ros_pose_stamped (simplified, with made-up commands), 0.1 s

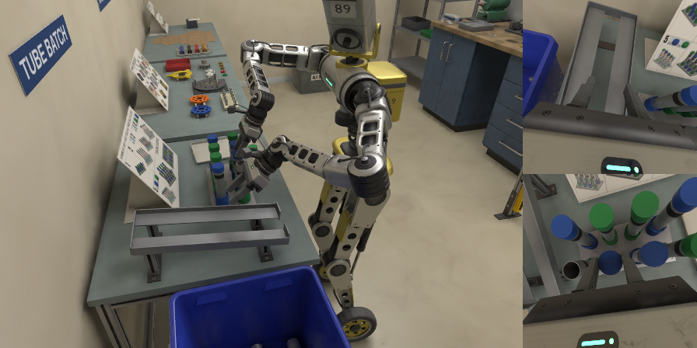R 439 9 998, 49 3 -87, 7 -100 0, 40. L 476 266 1000, 76 5 -64, 6 -100 0, 53. Base. Camera 482 1165 1665, -9 -83 -55, -99 13 -4
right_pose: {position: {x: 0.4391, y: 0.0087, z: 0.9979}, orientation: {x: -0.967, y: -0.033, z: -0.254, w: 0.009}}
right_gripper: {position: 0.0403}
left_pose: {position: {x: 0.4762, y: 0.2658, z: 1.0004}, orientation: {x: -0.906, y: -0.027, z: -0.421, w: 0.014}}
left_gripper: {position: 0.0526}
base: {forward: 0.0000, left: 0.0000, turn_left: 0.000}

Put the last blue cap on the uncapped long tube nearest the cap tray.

right_pose: {position: {x: 0.4383, y: 0.0082, z: 0.9909}, orientation: {x: -0.967, y: -0.033, z: -0.254, w: 0.009}}
right_gripper: {position: 0.0002}
left_pose: {position: {x: 0.4762, y: 0.2659, z: 0.9999}, orientation: {x: -0.907, y: -0.027, z: -0.421, w: 0.014}}
base: {forward: 0.0001, left: 0.0000, turn_left: 0.000}
